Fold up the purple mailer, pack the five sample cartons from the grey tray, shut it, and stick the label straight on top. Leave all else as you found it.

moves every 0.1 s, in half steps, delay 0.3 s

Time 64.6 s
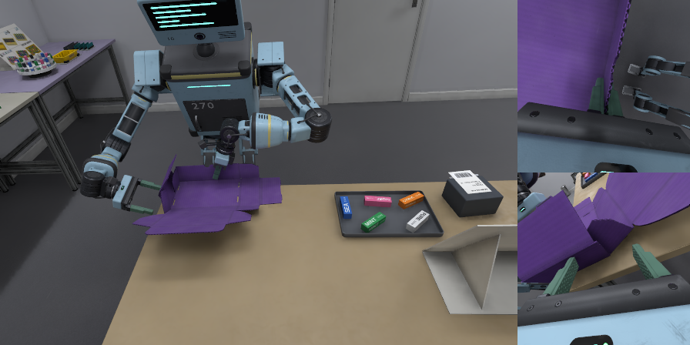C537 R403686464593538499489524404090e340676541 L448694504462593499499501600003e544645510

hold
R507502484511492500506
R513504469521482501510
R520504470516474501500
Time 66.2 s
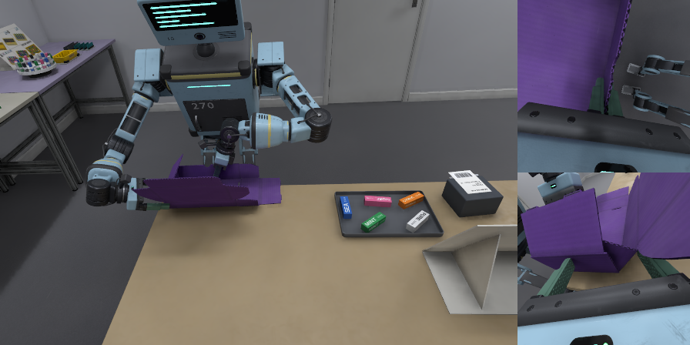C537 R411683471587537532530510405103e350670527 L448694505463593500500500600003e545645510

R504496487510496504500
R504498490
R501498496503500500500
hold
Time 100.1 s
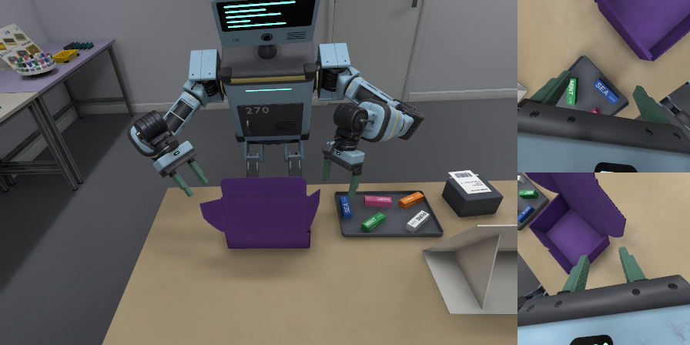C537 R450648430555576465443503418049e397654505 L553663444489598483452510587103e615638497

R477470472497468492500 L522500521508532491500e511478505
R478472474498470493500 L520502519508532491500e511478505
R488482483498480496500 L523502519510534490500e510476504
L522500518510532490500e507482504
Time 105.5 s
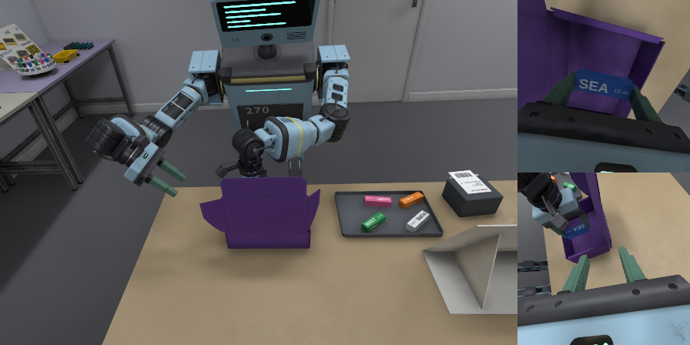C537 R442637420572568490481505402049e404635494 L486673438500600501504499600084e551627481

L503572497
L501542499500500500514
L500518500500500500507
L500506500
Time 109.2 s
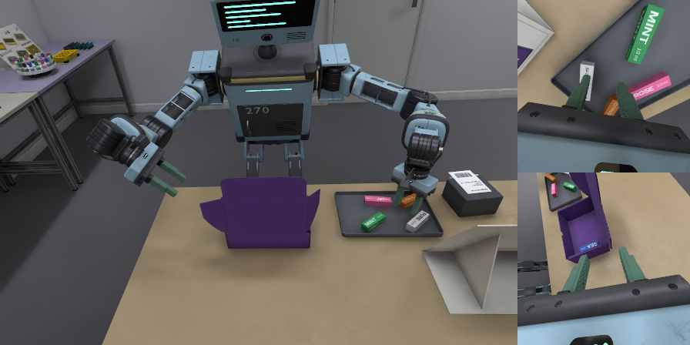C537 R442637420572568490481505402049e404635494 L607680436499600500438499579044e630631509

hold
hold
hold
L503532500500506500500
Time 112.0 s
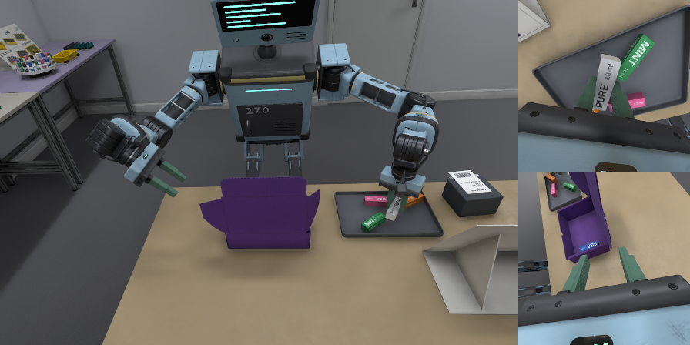C537 R442637420572568490481505402049e404636494 L593680436500600500418500557025e626633505

L394480510500464500500
L396480508500464500500
L396482508500470500500e437496462
L394486507500476503500e438480463
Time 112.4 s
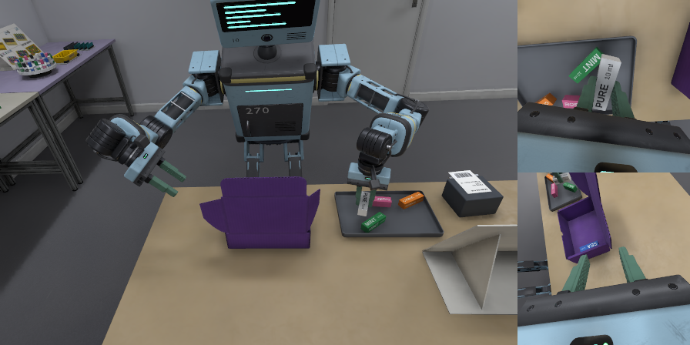C537 R442637420572568490481505402049e404636494 L569676438500600500405500531025e617634497

L394494504500484503500e434476465
L394500501500492500500e424486467
L392500500e416494470
L392502497e410496475
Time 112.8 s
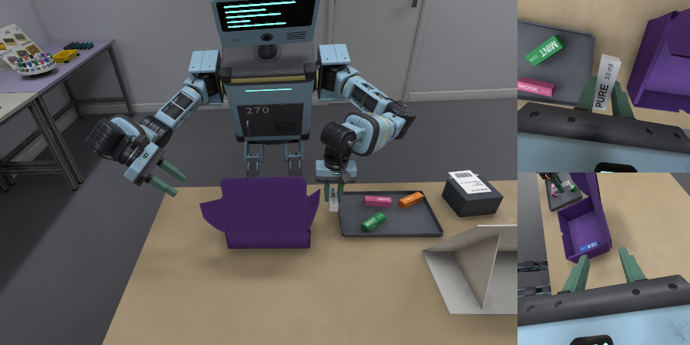C537 R442637420572568490481505402049e404635494 L546672440500600500400500508025e603632488

L394502493
L394500490
L394500487
L396504487
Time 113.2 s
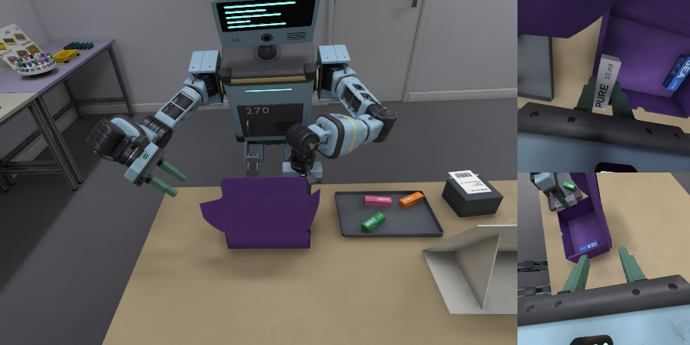C537 R442637420572568490481505402049e404635494 L522672440500600501400500505025e585630481

L411530490
L432558490
L464582494
L490590496e490538507
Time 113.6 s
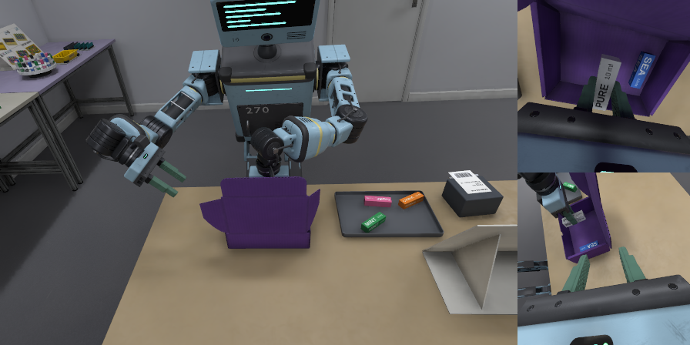C537 R442637420572568490481505402049e404635494 L499672437500600501400500505025e561628479

L501572499
L503542500499498501515
L500518500500498500507
L500506500500500500500
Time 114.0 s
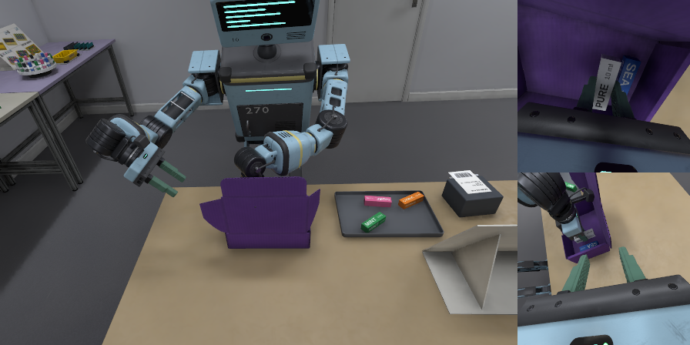C537 R442637420572568490481505402049e404636494 L489688436500600500400500505025e550634482

hold
L503500500
hold
hold
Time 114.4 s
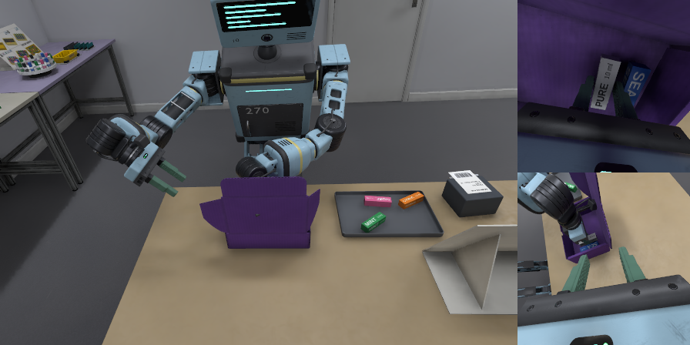C537 R442637420572568490481505402049e404636494 L489694436500600500400500504032e550637482

hold
L500454500
L504410501
L524404504
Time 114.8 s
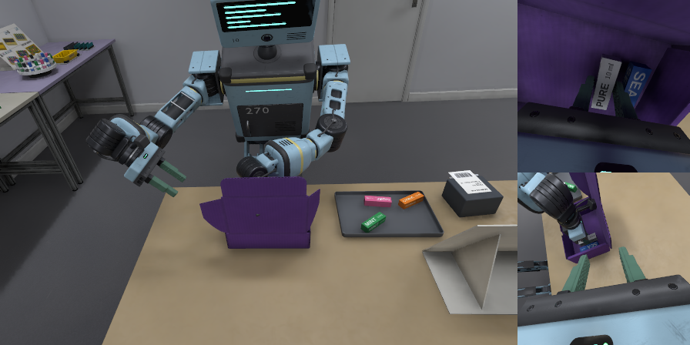C537 R442637420572568490481505402049e404636494 L489694436500600500400500504032e550637482

L548426507
L577458509e583484491
L598486513
L606498513
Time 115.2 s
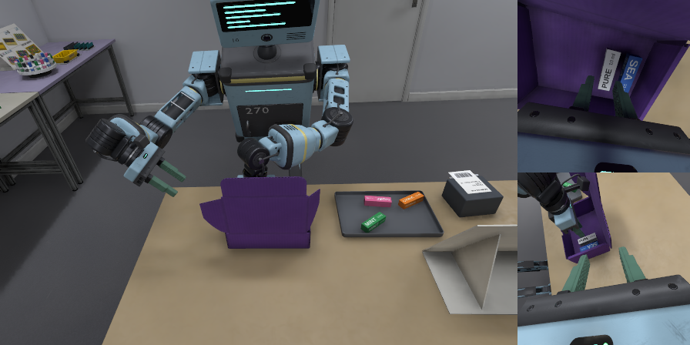C537 R442637420572568490481505402049e404636494 L493677436500600500400500504032e554631480

L606500513
L608500509
L609502504501500499512e594502523
L609502501501504499500e588496526
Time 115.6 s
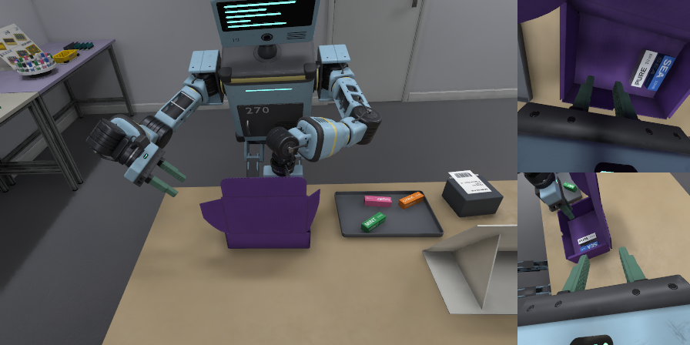C537 R442637420572568490481505402049e404635494 L514673439500600499400500504032e575630480

L605502497500510500500e581498530
L598506496500522500500e570500531
L589508493501532499500
L575512491501536499500
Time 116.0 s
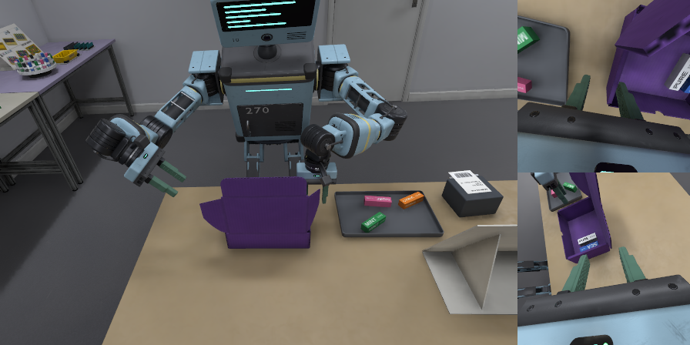C537 R442637420572568490481505402049e404636494 L538673440500600499400500507044e596631485

L562512490501536499500
L556512493500536500500
L554512493500538500500
L554510493500538500500
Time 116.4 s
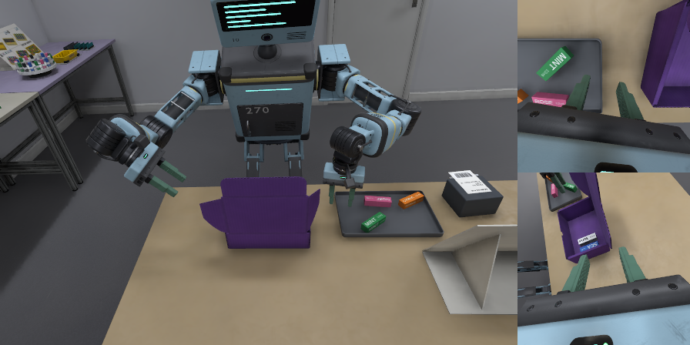C537 R442637420572568490481505402049e404635494 L556675439500600500405500530044e609631491

L552510492500538500500
L552512492499538499500
L554512493499536499500
L555512492501536499500
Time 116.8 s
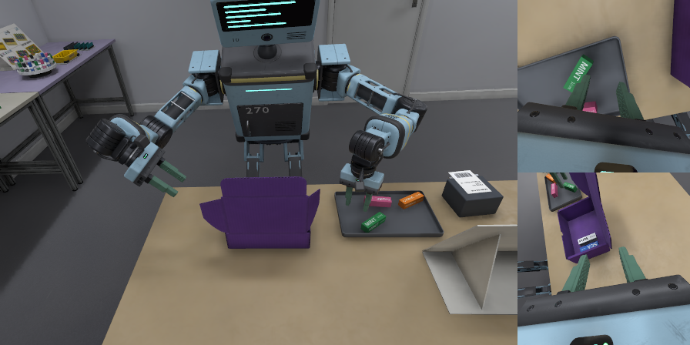C537 R442637420572568490481505402049e404635494 L569678437499600500417499556044e616632496

L551510493501536499500e517492514
L530506495500522500500
L510502498
hold
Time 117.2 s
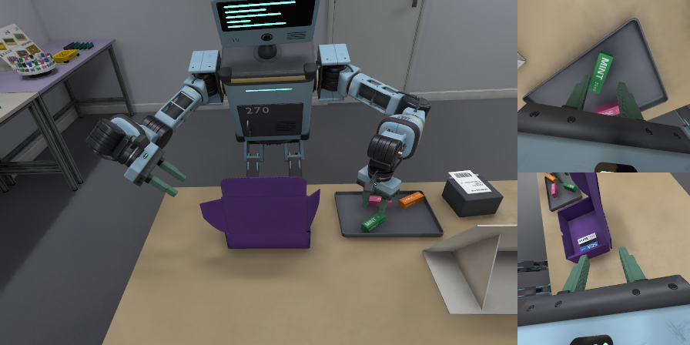C537 R442637420572568490481505402049e404635494 L580681435500600500437500577044e621632499

hold
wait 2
L493530502
L489558503
L493562502
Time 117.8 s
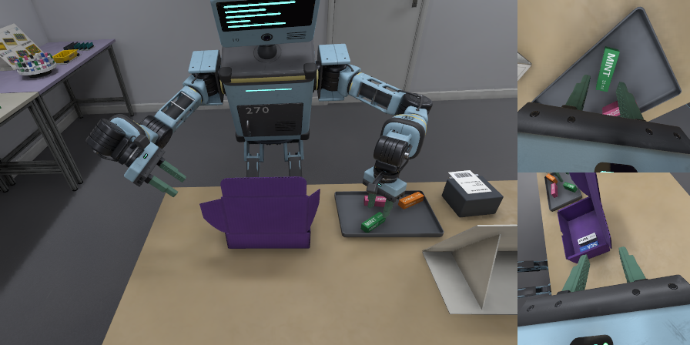C537 R442637420572568490481505402049e404635494 L583681435500600500441500581044e622631501

L499546499
L500526500
hold
hold
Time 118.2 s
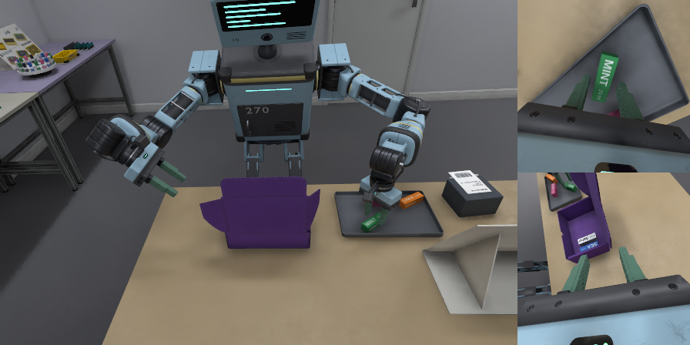C537 R442637420572568490481505402049e404635494 L581691436500600500441500581044e621635501

L500500500500500500476
hold
hold
hold
